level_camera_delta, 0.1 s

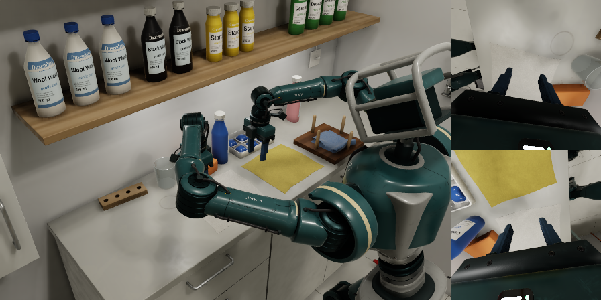R 110 780 1148, -3 100 -3, 59 0 -80, 55. L -83 782 1002, 5 100 4, -60 0 80, 54. Base. Camera 916, 0 56 83, 100 0 0

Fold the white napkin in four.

R479501488500501501500 L500500500 B500500500
